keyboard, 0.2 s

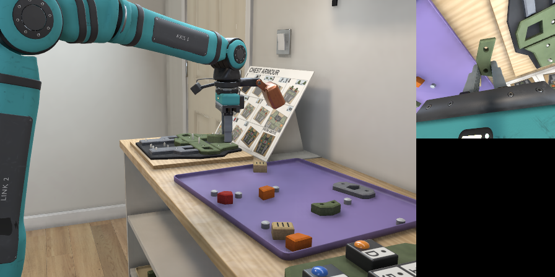R 52 240 1165, 0 100 0, -15 0 99, 24. Base. Camera 333, 0 21 98, 100 0 0

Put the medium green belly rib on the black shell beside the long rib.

> a42 w31 e18 x10
